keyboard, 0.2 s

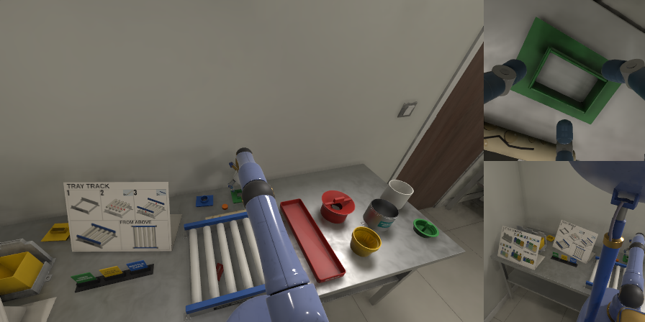R 0 765 748, -4 98 17, 98 0 20, 76, tips 0 -46 147, 40 23 146, -40 23 146. Base. Camera 828, 0 61 79, 100 0 0

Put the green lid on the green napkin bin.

> f13
